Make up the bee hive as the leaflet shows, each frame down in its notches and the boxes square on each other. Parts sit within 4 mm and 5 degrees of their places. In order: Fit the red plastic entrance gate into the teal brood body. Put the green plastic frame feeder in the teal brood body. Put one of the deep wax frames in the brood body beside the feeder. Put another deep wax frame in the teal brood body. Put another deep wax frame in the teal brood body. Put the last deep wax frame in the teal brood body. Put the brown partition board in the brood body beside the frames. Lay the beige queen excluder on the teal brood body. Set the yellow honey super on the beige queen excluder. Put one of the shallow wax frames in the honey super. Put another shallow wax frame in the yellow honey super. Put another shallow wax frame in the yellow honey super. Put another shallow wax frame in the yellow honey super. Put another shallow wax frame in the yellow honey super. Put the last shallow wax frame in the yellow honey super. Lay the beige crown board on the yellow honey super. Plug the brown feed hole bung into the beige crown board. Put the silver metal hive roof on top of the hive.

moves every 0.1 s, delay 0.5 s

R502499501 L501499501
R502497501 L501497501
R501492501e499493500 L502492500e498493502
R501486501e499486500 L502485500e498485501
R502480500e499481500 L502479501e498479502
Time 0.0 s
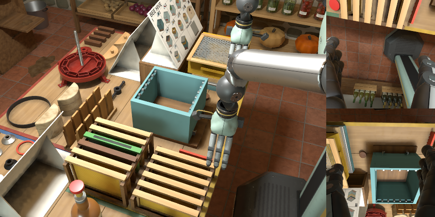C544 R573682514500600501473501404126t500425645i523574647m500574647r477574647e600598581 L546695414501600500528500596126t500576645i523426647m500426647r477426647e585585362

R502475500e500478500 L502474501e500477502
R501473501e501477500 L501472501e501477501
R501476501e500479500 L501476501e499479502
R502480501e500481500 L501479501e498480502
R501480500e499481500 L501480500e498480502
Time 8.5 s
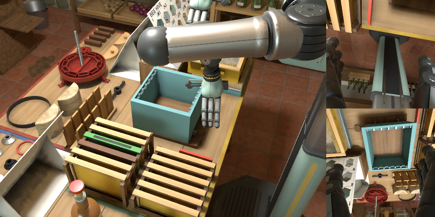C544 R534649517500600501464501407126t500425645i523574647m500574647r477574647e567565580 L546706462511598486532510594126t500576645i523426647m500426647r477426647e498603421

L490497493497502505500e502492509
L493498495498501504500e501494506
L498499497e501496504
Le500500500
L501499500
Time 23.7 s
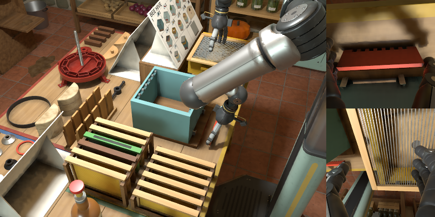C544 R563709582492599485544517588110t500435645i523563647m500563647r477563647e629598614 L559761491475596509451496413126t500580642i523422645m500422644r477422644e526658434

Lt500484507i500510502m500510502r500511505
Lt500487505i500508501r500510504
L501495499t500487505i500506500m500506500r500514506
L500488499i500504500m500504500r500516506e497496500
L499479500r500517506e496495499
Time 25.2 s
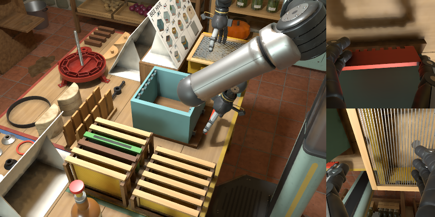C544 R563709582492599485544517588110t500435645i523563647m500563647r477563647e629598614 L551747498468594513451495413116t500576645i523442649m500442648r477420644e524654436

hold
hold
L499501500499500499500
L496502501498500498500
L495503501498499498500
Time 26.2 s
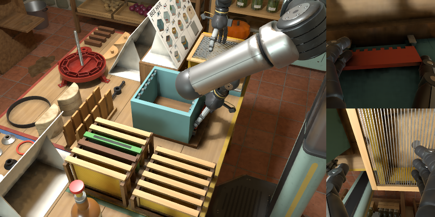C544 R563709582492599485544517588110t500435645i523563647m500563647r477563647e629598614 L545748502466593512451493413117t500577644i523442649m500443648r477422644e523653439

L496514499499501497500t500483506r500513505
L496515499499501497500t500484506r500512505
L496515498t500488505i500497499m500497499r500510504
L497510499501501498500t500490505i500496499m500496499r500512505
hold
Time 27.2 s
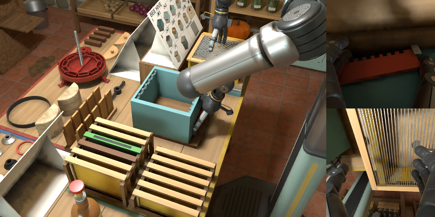C544 R563709582492599485544517588110t500435645i523563647m500563647r477563647e629598614 L545755503471595510451494413121t500579643i523439648m500440648r477420643e523653440

L498499497
L498499496t500488505i500502501m500502501r500517507
L498499496
hold
L498500498
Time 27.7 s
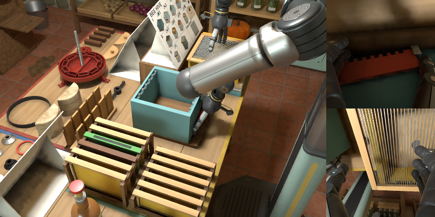C544 R563709582492599485544517588110t500435645i523563647m500563647r477563647e629598614 L545755502471595510451494413118t500576644i523440648m500441648r477419643e523653440

Li500501500m500501500r500519507
hold
hold
L498499498
L498498497
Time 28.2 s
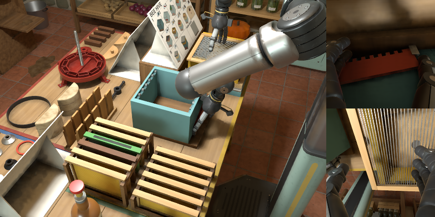C544 R563708582492599485544517588110t500435645i523563647m500563647r477563647e629598614 L544755501471595510451494413115t500576645i523442649m500443648r477418643e522652439

L498498497
L498499497t500489504r500520508
hold
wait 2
L498500499
L499501499t500492503r500515506
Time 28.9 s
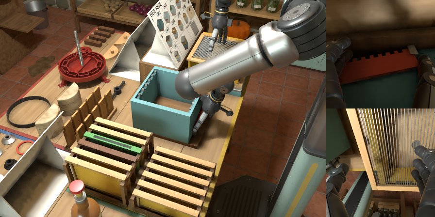C544 R563709582492599485544517588110t500435645i523563647m500563647r477563647e629598614 L544755501471595510451494413115t500576645i523443649m500444648r477419643e522652438

Lt500497501r500505502
L500500500t500501500r500499500
L501499500i500499500m500499500
L501498500t500501500i500498500m500498500r500499500
Lr500500499
Lt500502498i500496500m500496500r500498498
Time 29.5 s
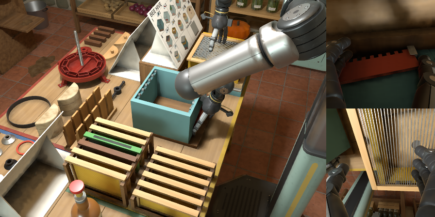C544 R563709582492599485544517588110t500435645i523563647m500563647r477563647e629598614 L544755501471595510451494413115t500576645i523443649m500444648r477418643e522652438

Lt500505496i500489500m500491500r500495496
Lt500509494i500481496m500484497r500493495
Lt500511493i500479492m500477492r500492494
Lt500508495i500484492m500482492r500496496
Lt500504498i500490494m500488494
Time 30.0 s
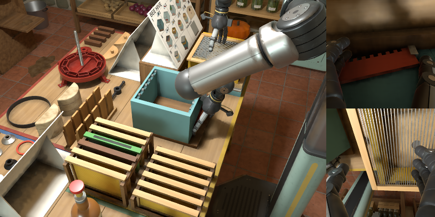C544 R563709582492599485544517588110t500435645i523563647m500563647r477563647e629598614 L544755501471595510450494413119t500578644i523441649m500441648r477416642e522652439

Lt500500499r500501501
Lt500498500r500502501
Lm500499499r500503502
L501499499503500500500r500504502
L501497499508500499500t500501500r500503502
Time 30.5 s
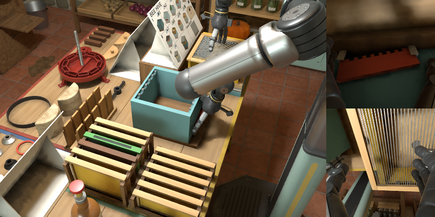C544 R563709582492599485544517588110t500435645i523563647m500563647r477563647e629598614 L544755501471595510450494413126t500589637i523415641m500416641r477409635e522652439

L500495499511500498500r500503502
L499495499512500498500
L499496499509500499500
hold
hold
L501499500501500500500t500501500i500502501r500499499
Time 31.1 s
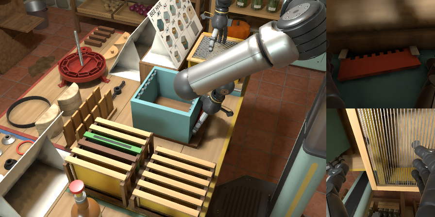C544 R563709582492598485544517588110t500435645i523563647m500563647r477563647e629598614 L544754501472594517451501413126t500588637i523414640m500414639r477413638e519650434

Lt500497502i500505503m500504503r500502502
Lt500493504i500509505m500507504r500506504
Lt500490506i500511506m500510506r500509506
Lt500489506i500511504m500511505r500511506
Lt500490505i500511502m500511503r500511504
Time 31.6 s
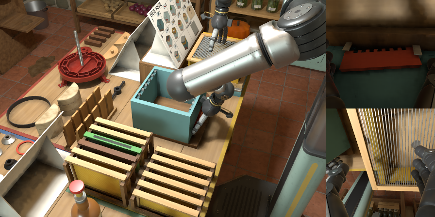C544 R563709582492598485544517588110t500435645i523563647m500563647r477563647e629598614 L544753502473593526451510413126t500589637i523414640m500414639r477414639e516647431

Lt500491503m500510502r500511503
L500500499t500503499i500501501m500501501r500498500
Lt500498501i500501501m500501501r500500501
Lt500492503i500504502m500504502r500504502
Lt500489504i500506502m500506502r500507502
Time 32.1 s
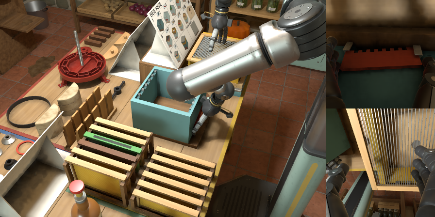C544 R563709582492599485544517588110t500435645i523563647m500563647r477563647e629598614 L544753502473593526451511413126t500580642i523427646m500425646r477423644e516647431

Lr500507503
L501499500499500500500t500487505i500508500m500508500r500513505
L501499501497500501500e504502508
L501500502495501502500t500487505r500514505
L501501502494500502500t500487505i500502500m500502500r500515505
